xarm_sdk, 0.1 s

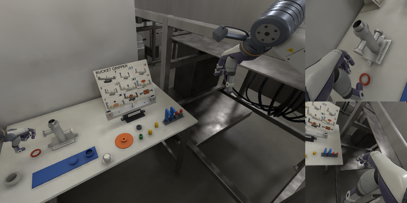R 581 -212 1289, 0 0 -100, 100 0 0, 96, tips 15 -12 123, 21 106 124, 4 106 125, -13 107 122, -28 104 102. L 530 649 923, 0 0 -100, -100 -2 0, 33, tips 15 -13 110, 15 -80 111, 6 -43 75, -10 -40 66, -22 -39 60. Base. Camera 136 5 1539, 78 5 -62, 6 -100 0
right.set_servo_cartesian([581.0, -211.7, 1288.7, 180.0, 0.0, 90.0])
right.set_gripper_position(850)
right.move_thumb(14.9, -12.0, 123.1)
right.move_index(21.1, 105.6, 124.2)
right.move_middle(3.9, 106.3, 125.3)
right.move_ring(-12.5, 106.7, 121.6)
right.move_little(-28.1, 104.4, 102.2)
left.set_servo_cartesian([530.0, 649.4, 922.7, 179.9, -0.2, -88.6])
left.set_gripper_position(295)
left.move_thumb(15.3, -13.5, 109.7)
left.move_index(15.3, -80.2, 110.7)
left.move_middle(6.1, -43.5, 74.5)
left.move_ring(-10.1, -39.9, 66.2)
left.move_little(-21.8, -38.8, 60.0)
base.move(0.0, 0.0, 0.0)

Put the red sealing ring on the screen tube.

right.set_servo_cartesian([581.2, -211.6, 1288.7, 180.0, 0.0, 90.0])
left.set_servo_cartesian([539.4, 669.8, 883.4, 179.9, -0.2, -81.9])
left.set_gripper_position(293)
left.move_thumb(15.2, -13.3, 109.7)
left.move_index(15.3, -80.3, 110.7)
left.move_middle(6.1, -43.5, 74.7)
left.move_ring(-10.2, -40.2, 65.6)
left.move_little(-21.6, -38.7, 60.0)
base.move(-0.2, -0.1, 0.0)
